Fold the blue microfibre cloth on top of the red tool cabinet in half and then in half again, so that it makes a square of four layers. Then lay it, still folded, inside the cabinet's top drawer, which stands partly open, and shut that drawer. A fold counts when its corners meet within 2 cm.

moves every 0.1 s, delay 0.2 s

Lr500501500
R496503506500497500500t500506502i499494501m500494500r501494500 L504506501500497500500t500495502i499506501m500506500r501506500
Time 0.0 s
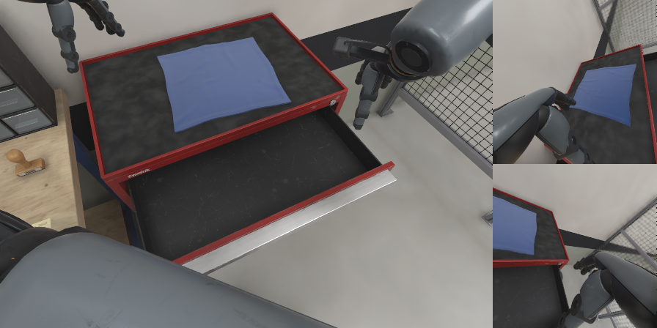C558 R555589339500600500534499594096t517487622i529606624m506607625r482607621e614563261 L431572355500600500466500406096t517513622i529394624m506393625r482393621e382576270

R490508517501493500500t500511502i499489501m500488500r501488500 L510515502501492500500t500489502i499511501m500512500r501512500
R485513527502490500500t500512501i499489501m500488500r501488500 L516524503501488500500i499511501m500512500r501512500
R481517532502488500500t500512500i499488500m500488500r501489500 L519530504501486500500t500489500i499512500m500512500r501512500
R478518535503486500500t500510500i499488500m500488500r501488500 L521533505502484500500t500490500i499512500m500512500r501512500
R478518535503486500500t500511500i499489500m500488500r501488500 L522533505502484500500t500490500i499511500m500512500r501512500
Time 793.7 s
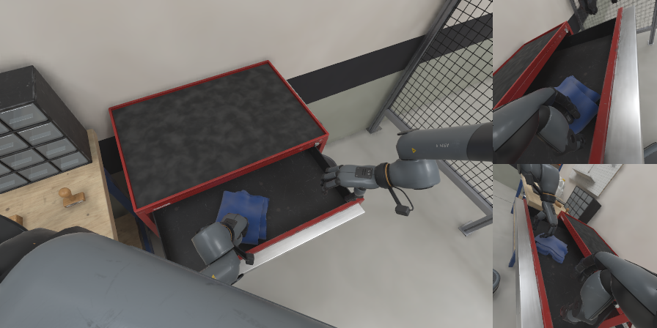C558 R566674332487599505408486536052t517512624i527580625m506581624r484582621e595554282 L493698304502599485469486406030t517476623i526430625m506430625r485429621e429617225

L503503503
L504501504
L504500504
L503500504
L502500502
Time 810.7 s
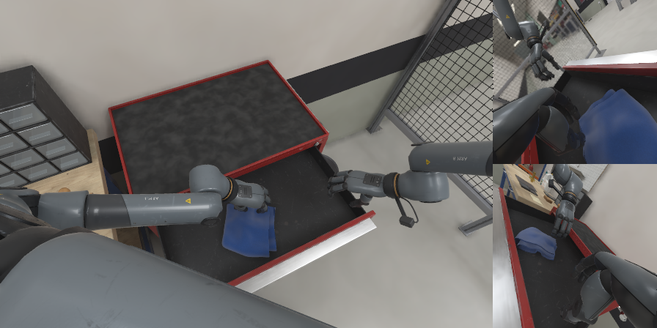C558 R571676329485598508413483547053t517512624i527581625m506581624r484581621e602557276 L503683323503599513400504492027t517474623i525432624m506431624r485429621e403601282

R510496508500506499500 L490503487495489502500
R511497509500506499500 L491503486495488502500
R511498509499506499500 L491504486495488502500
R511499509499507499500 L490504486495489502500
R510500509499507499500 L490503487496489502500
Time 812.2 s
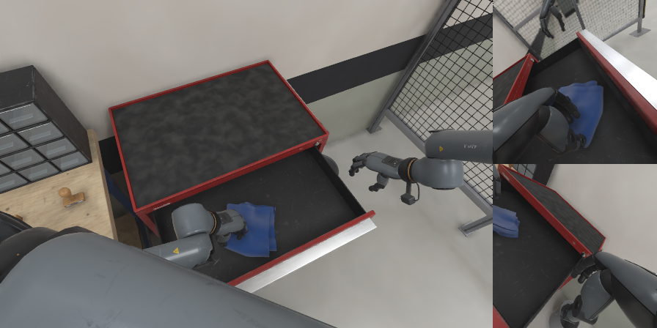C558 R590675345495600506439492579053t517512624i527581625m506581624r484581621e600558278 L488694304494599486421487440030t517476624i526430625m506430624r485429621e403609251

hold
R500500500500501500500
R500500500
hold
L501501501
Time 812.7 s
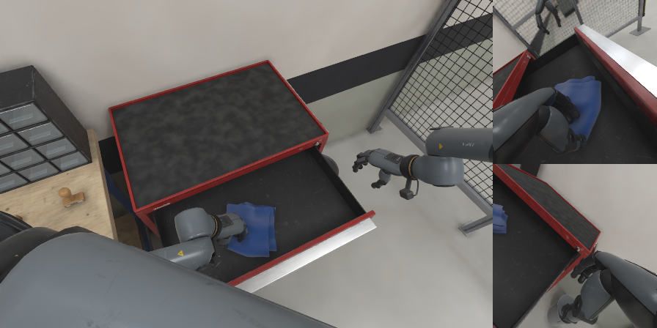C558 R593676348496600506444492583053t517512624i527581625m506581624r484581621e599559279 L489698304494599487421487440030t517476624i526430625m506430624r485429621e405611251

L504501503
L508501505499501500500
L511501507m500500501
L512500509500501501500
L513500509500501500500
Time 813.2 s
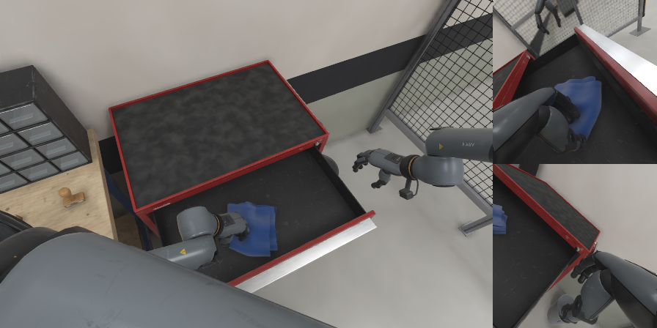C558 R593676348496600506445492583053t517512624i527581625m506581624r484581621e599559279 L490699305494599486421487441030t517476624i526430624m506430624r485429621e406611253

L513500509500501500500r500501499
L513500509500502500500
L514500508
L513500509500501500500r500499500
L512500509500501500500m500499500
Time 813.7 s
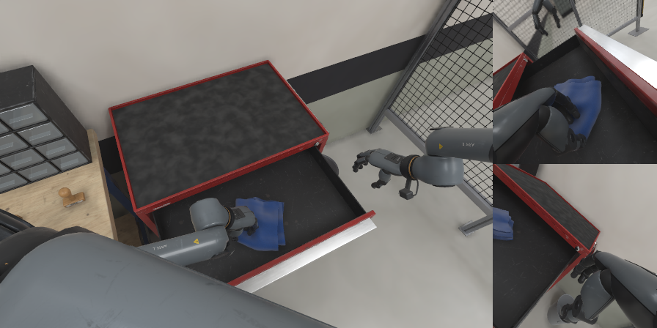C558 R593676348496600506445492583053t517512624i527581625m506581624r484581621e599559279 L497699310493599486419486443030t517476624i526430624m506430625r485430621e411615258

L512500508500501500500
L511500507500501500500
L509500505500501500500
L506500504m500499500
hold
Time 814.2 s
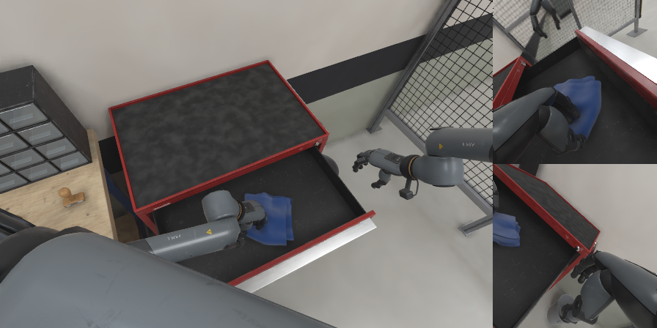C558 R593676348496600506445492583053t517512624i527581625m506581624r484581621e599559279 L504699314492599486418486444030t517476624i526430624m506430625r485430620e416617263

hold
Lm500499500
hold
L502501501
L505501502
L509500504m500499500
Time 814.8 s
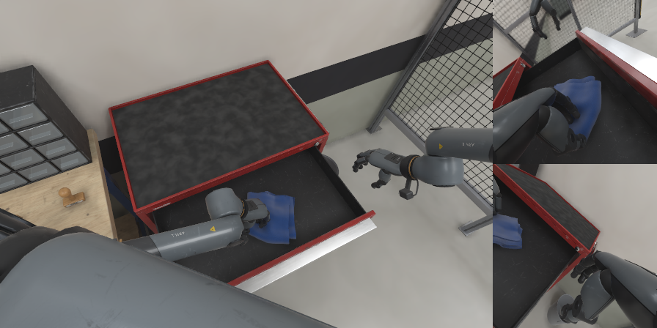C558 R593676348496600506445492583053t517512624i527581625m506581624r484581621e599559279 L505699315493599486418486445030t517476624i526430624m506430624r485430620e417617264

L513500506
L516500507
L517500508500501500500
L518500508
L518500508
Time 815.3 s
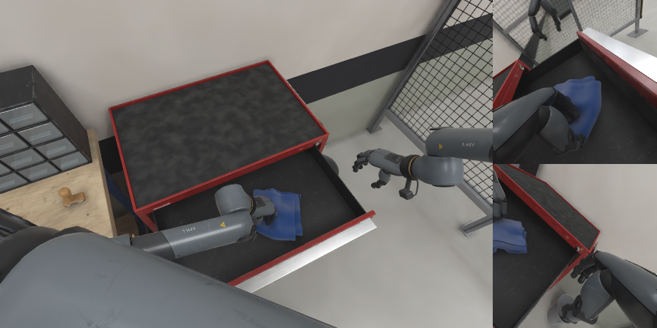C558 R593676348496600506445492583053t517512624i527581625m506581624r484581621e599559279 L512699318492599486418486445030t517476624i526430624m506430624r485430620e422619267

L517500508
L517500508
L518500508500501500500
L518501508i500500501
L518500508
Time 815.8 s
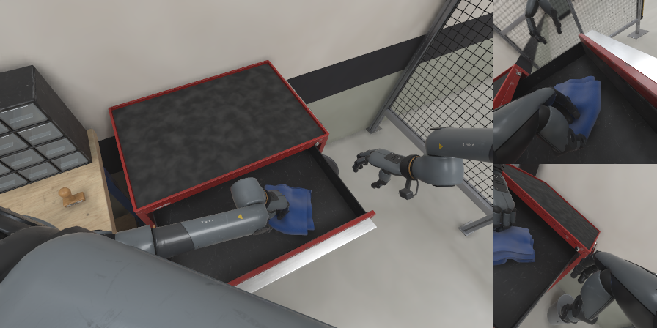C558 R593676348496600506445492583053t517512624i527581625m506581624r484581621e599559279 L521699323492599486417486445030t517476624i526430624m506430624r485430620e431621272

L518500508
L516500508m500499501r500500501
L515500507
L514500506
L512500505i500500499
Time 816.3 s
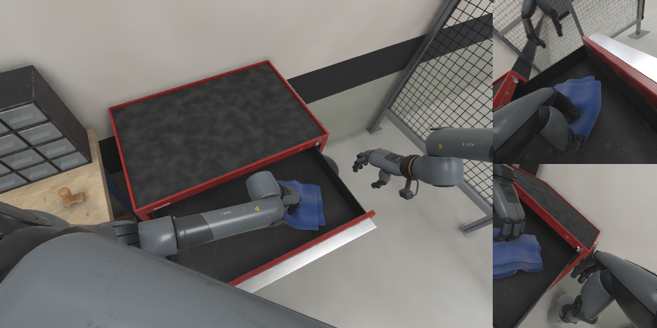C558 R593676348496600506445492583053t517512624i527581625m506581624r484581621e599559279 L530699327492599486417486446030t517476624i526430625m506430625r485430621e440621277

L510500505
L508501503i500499499
L505501502
L502500501
Lm500499500
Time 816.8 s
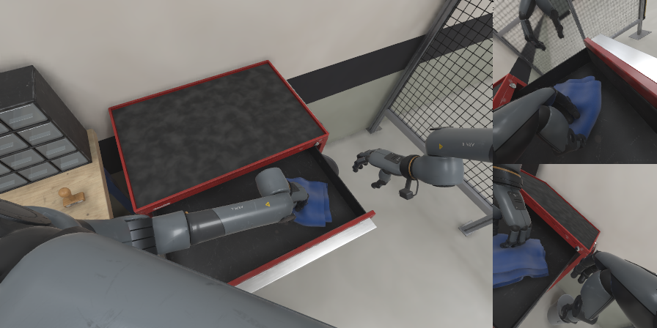C558 R593676348496600506445492583053t517512624i527581625m506581624r484581621e599559279 L536699329492599486417486446030t517476624i526430624m506430625r485430621e446621280

L500500500r500500499
hold
L502500501i500500501
L504500502
L505501503
L505501503r500500501
L505500503
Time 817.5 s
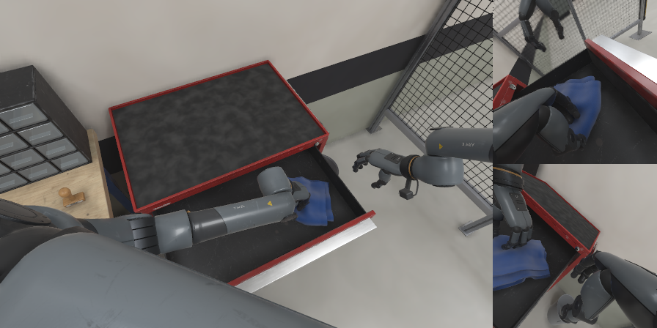C558 R593676348496600506445492583053t517512624i527581625m506581624r484581621e599559279 L537699330492599486417486446030t517476624i526430625m506430625r485430620e447621280

L505500502
L504500502
L504500501r500499500
hold
Li500499499
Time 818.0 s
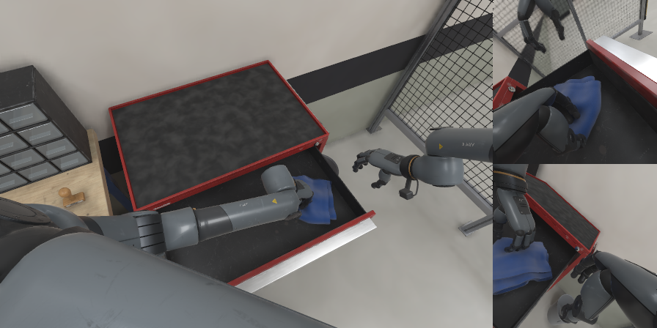C558 R593676348496600506445492583053t517512624i527581625m506581624r484581621e599559279 L540699331492599486417486446030t517476624i526430625m506430625r485430621e450620282

L500501501
hold
L500500500
L500500500
L501500501i500500501
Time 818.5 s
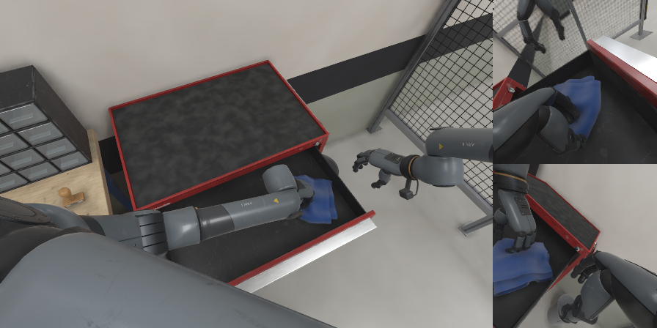C558 R593676348496600506445492583053t517512624i527581625m506581624r484581621e599559279 L541699332492599486417486446030t517476624i526430624m506430625r485430621e451620282

L502500501e501496508
L503500501e500495510
R500500500 L502501501e500496508
Le500498505
hold
L500500500
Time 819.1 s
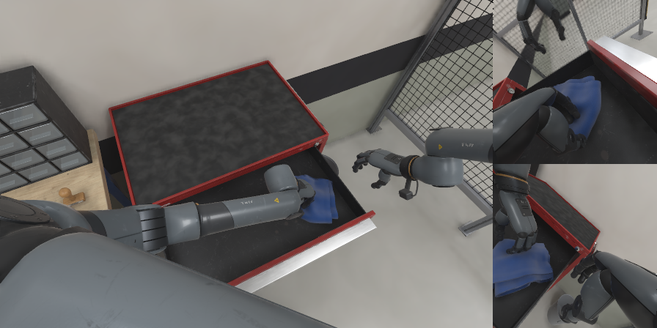C558 R593676348496600506445492583053t517512624i527581625m506581624r484581621e599559279 L541699332492599486417486446030t517476624i526430625m506430625r485430621e451619285

hold
hold
L501501501
L502501501r500500499
L503500501
hold
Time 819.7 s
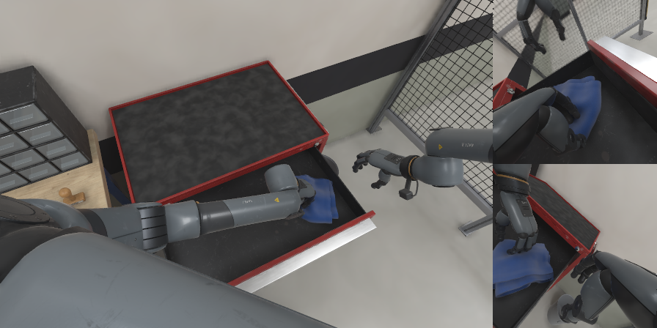C558 R593676348496600506445492583053t517512624i527581625m506581624r484581621e599559279 L542699332492599486417486446030t517476624i526430625m506430625r485430621e451619286

L502500501
Lr500500501
hold
hold
L500496500t500504500i500496499m500496500r500496500
L500491500t500509500i501489499m500489500r499489500
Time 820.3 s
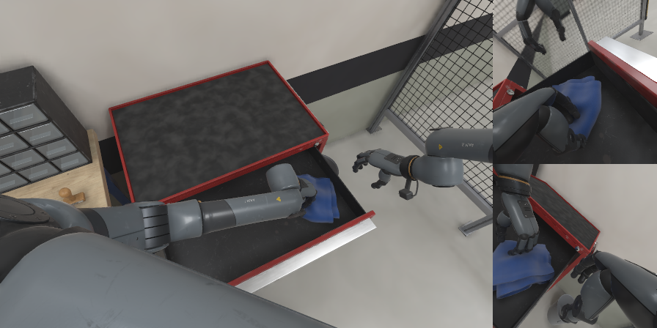C558 R593676348496600506445492583053t517512624i527581625m506581624r484581621e599559279 L543699333492599486417486446030t517476624i526430625m506430625r485430621e452618286

L500485500t500510500i501489500m500487500
L500481500i501493501m500493500r499494500
L502479502500500502500i500499501m500499500
L506479505500500503500i500501500
L511480509500500503500
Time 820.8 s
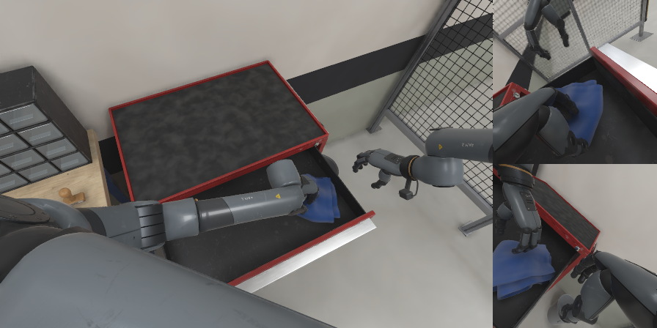C558 R593676348496600506445492583053t517512624i527581625m506581624r484581621e599559279 L543693333492599486417486446050t517485624i527419625m506418625r484420621e450618286

L514483512500499504500
L515484513500499504500
L514484513500499504500e517489518
L512486512500499504500e514486521
L510487511500499504500e514488516
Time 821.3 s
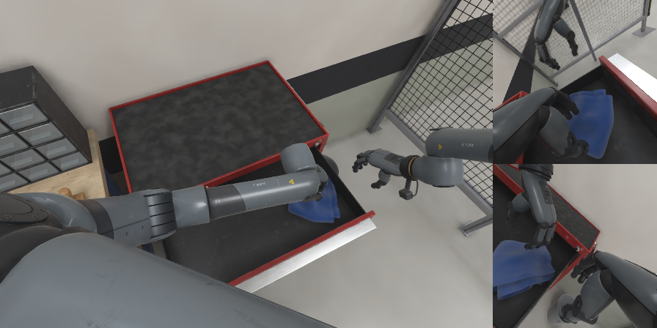C558 R593676348496600506445492583053t517512624i527581625m506581624r484581621e599559279 L548683338486598486419481445050t517487624i527420625m506420625r484420621e456615292

L509489509500499503500e514491510
L508491507500499502500
L505495503
hold
hold
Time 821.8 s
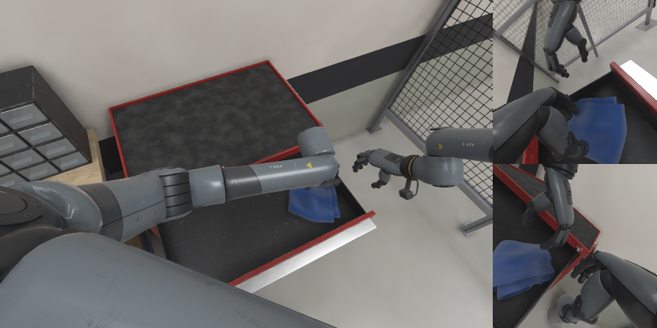C558 R593676348496600506445492583053t517512624i527581625m506581624r484581621e599559279 L554676343480597486421476444050t517487624i527420625m506420625r484420621e463609299

hold
hold
L496504497500500499500t500497500i500503500m500503500r500503500
L492509493500501498500t500491500i500505500m500509500r501508500
L488514489500501496500t500495500m500505500r500505500
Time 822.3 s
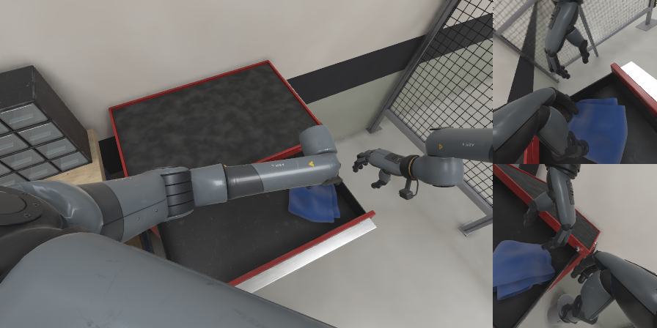C558 R593676348496600506445492583053t517512624i527581625m506581624r484581621e599559279 L554676343480597486421476444050t517487624i527420625m506420625r484420621e464609299

L485516486500501495500t500496500i500505500m500505500r500505500
L483516486501501495500t500496500i500505500m500504500r500504500
L485516486500501496500i500505500
L486518487500501496500t500499500i500501500m500501500
L488519489500501496500t501492498i500505499m500503499
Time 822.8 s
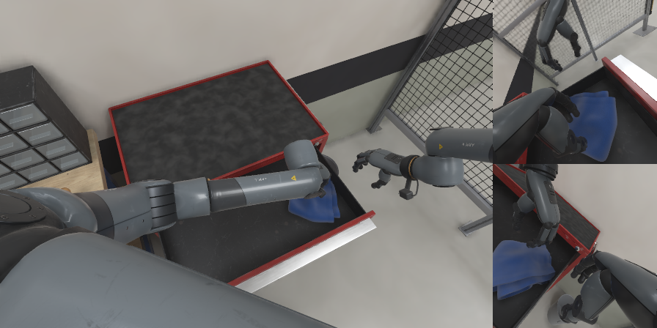C558 R593676348496600506445492583053t517512624i527581625m506581624r484581621e599559279 L548683338487598487419482445036t517480624i526427625m506428625r485427621e454614294

L492520493500501497500t500498500i500501500m500501500
L497519497t500494499i500504500m500502500
L499518499t500503501i500498501m500499501
L500515500m500499500
L500511500i500498500
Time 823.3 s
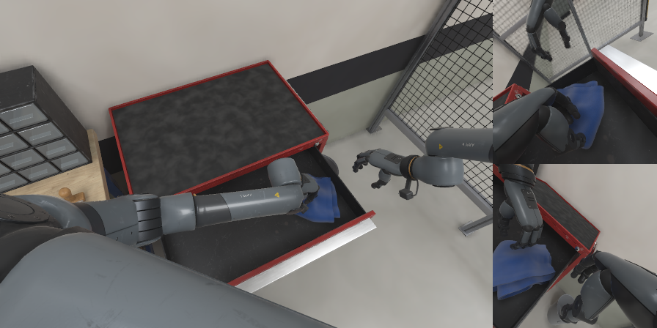C558 R593676348496600506445492583053t517512624i527581625m506581624r484581621e599559279 L543693333492599487417486446027t517474623i525431624m506431625r485429621e449617289

L500508500
L499505499
L497502499
L497501498
L497500499
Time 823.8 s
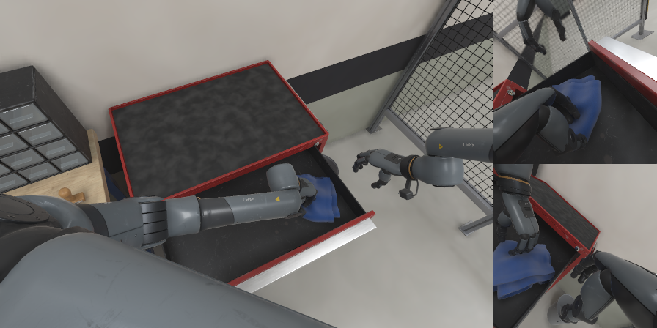C558 R593676348496600506445492583053t517512624i527581625m506581624r484581621e599559279 L543699333492599487417486446030t517477624i526430625m506430624r485429621e451617288

L498500499
Lr500501500
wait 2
L500501498
L501501497500501500500
L501500497
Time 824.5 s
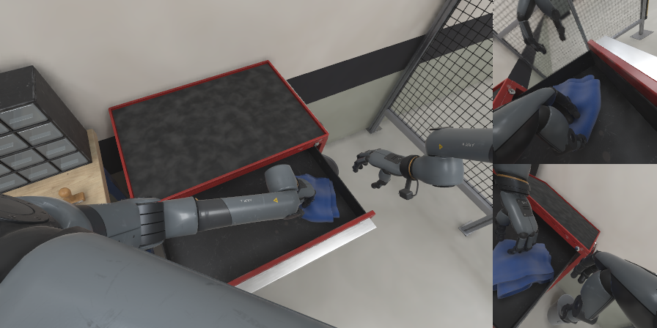C558 R593676348496600506445492583053t517512624i527581625m506581624r484581621e599559279 L542699333492599487417486446031t517477624i526430625m506430624r485430621e450618288

L501500497
Lr500499500
hold
L500500500
hold
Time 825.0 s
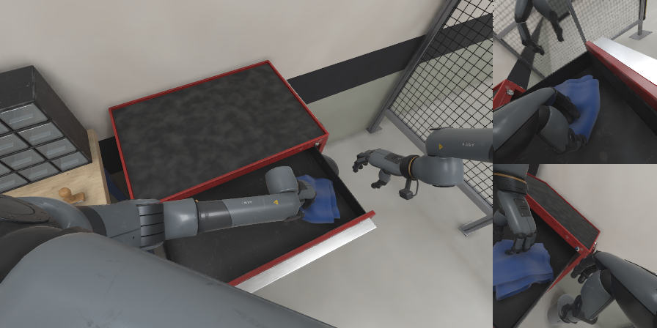C558 R593676348496600506445492583053t517512624i527581625m506581624r484581621e599559279 L542699331492599487417487447030t517477624i526430625m506430624r485430621e450618287

L500500500500501501500
hold
L501500499500502500500
L502500499m500500501
L502500499499502500500
hold
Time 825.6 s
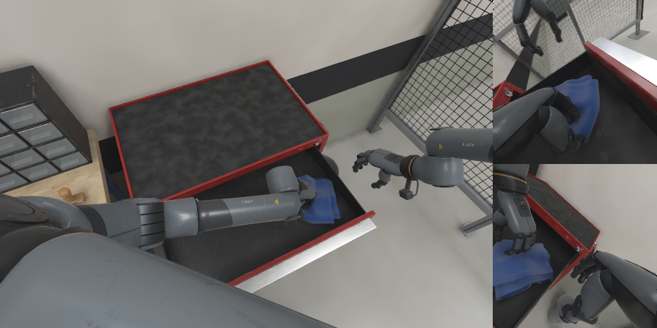C558 R593676348496600506445492583053t517512624i527581625m506581624r484581621e599559279 L542699331491599488415486448030t517477624i526430625m506430624r485430621e450618288

hold
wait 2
L500495500t500505500i501495500m500494500r500495500
L500489500t500510500i501488500m500487499r499488500
L499482500t500515500i502484500m500480499r499486500
L498476501t500516500i501485500m500484499r499485500
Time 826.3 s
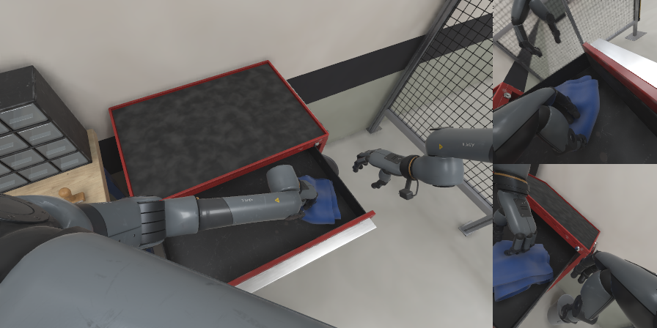C558 R593676348496600506445492583053t517512624i527581625m506581624r484581621e599559279 L543698331491599487415486450032t517478624i526429625m506429625r485429621e450617288

L494470500501499500500m500491500
L487466500502497500500m500498500e476498501
L479465500504495500500e470498497
L473466500504494499500
L471469500504493499500
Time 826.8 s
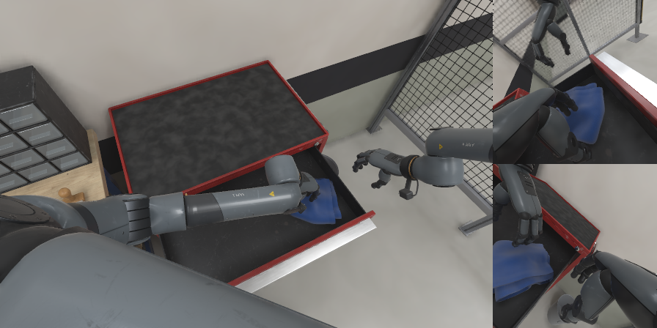C558 R592676348496600506445492583053t517512624i527581625m506581624r484581621e599559279 L540684331492599489416487448070t517496624i527411625m506409624r484410621e442616289

L469470501504493500500
L467474501503495499500
L465480502503496498500
L464483502502496498500
L467485502502496498500
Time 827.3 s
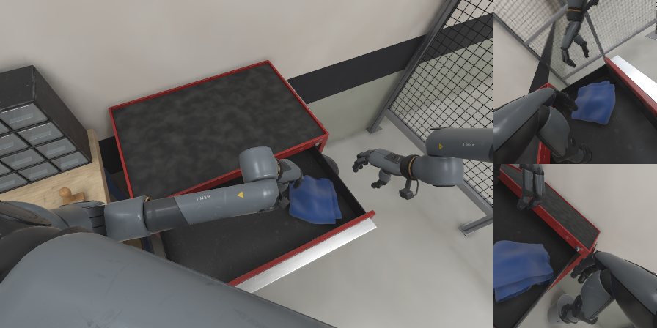C558 R593676348496600506445492583053t517512624i527581625m506581624r484581621e599559279 L524667331495600496422493438070t517497624i527410625m506410624r484410621e424615283

L471487502502496498500
L474488501501497499500
L477489501501498499500
L481491501501498499500
L489495501
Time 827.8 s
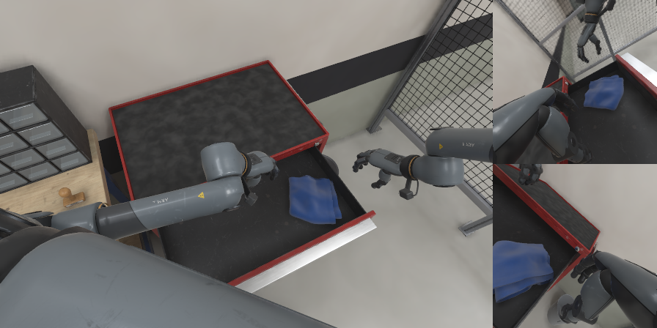C558 R593676348496600506445492583053t517512624i527581625m506581624r484581621e599559279 L507659332499600499427499432070t517497624i527410625m506410624r484410621e409609276

hold
hold
hold
R499498487499501499500
R498496472498504499500
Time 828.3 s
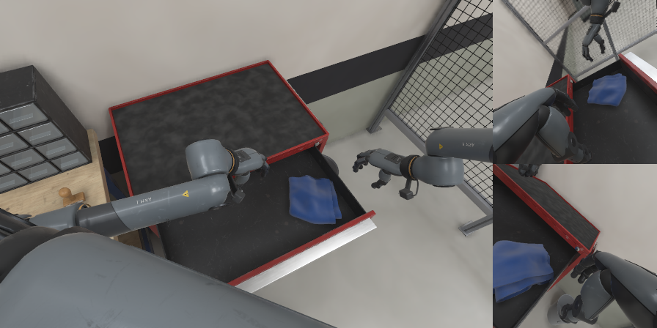C558 R593676348496600506445492583053t517512624i527581625m506581624r484581621e599559279 L502656333500600500428500431070t517497624i527410625m506410624r484410621e404606274

R498494461497506499500
R498493455497506499500
R498493452497506499500
R497494452496507499500
R496495452496507499500
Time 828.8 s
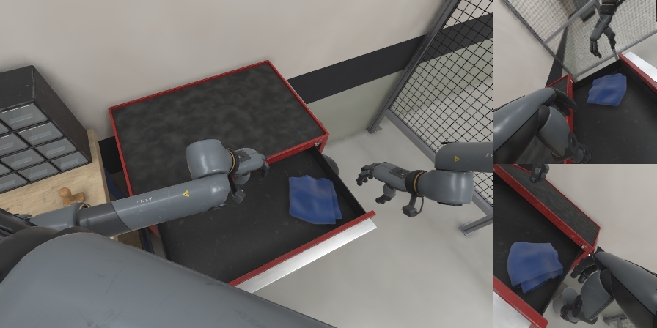C558 R592674332499600503451497587053t517512624i527581625m506581624r484581621e609550271 L502656333500600500428500431070t517497624i527410625m506410624r484410621e404606274

R494498452496507499500
R490504452496507500500
R487510454496506500500
R486513454497506499500
R485515457497506499500
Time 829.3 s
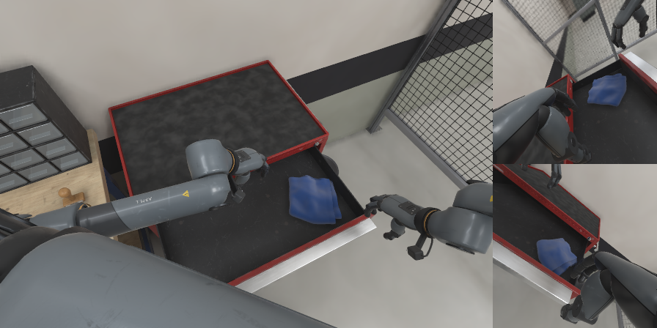C558 R589672306501600497464503593053t517512624i527581625m506581624r484581621e623548248 L502656333500600500428500431070t517497624i527410625m506410624r484410621e404606274

R488520465498506499500e503530460
R489527474498504499500e498536469
R492531485e495535480
R495532494500501500500e493533490
R498528499e493526496
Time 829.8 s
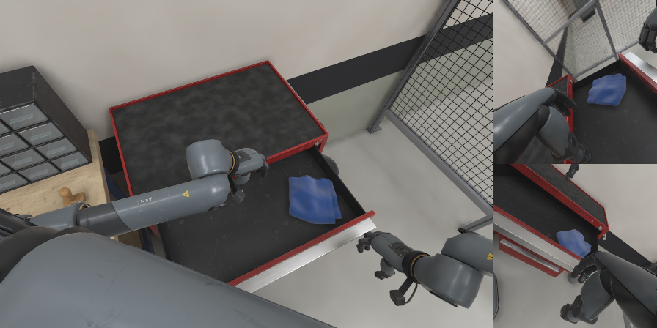C558 R583683285502600491473509596053t517512624i527581625m506581624r484581621e626564225 L502657333500600500428500431070t517497624i527410625m506410624r484410621e404606274

R498522499e493522497
R498512500e496512497
R499504499
R500500500
hold
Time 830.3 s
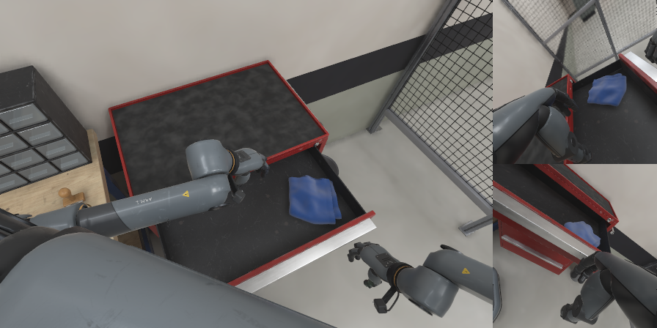C558 R581696283502600491474509596053t517512624i527581625m506581624r484581621e623577222 L502657333500600500428500431070t517497624i527410625m506410624r484410621e404606274

hold
hold
R498500504
R496500509
R493500513
R492500517
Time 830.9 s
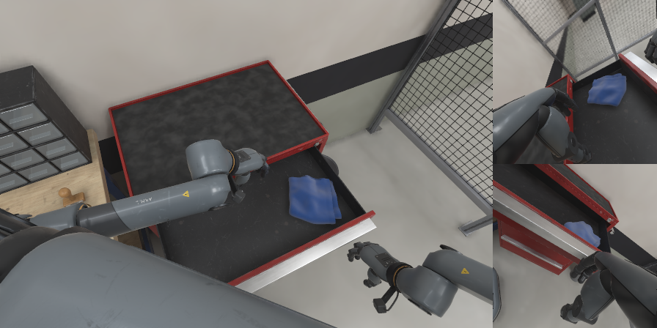C558 R581696284502600491474509596053t517512624i527581625m506581624r484581621e623577222 L502657333500600500428500431070t517497624i527410625m506410624r484410621e404606274

R488499523500501500500
R486499527
R485499530
R484499533500500500500m500504501
R484499533
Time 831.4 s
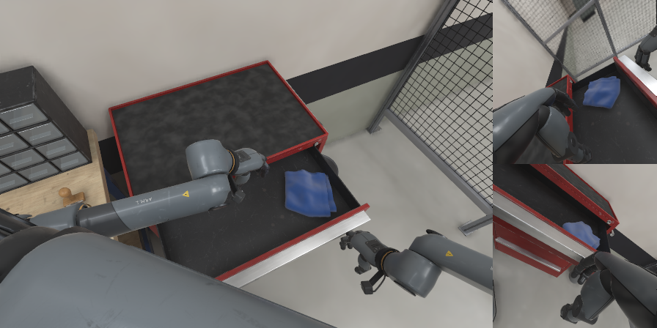C558 R576696293502600491476509597051t517512624i527581625m506579624r484581621e621581230 L502656333500600501428500431070t517497624i527410625m506410624r484410621e404606274

R485499532500500499500m500505500
R485499531500501499500
R484499532m500504499
R484499532
R484499533m500504500
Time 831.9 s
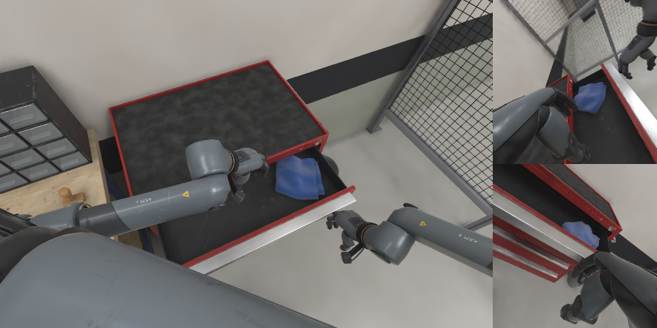C558 R568696309503600491477509597052t517512624i527581625m506580625r484581621e616585241 L502656333500600500428500431070t517497624i527410625m506410624r484410621e404606274

R484499533501501499500
R484499533m500504500
R485499532
R485499532500500500500
R486498530
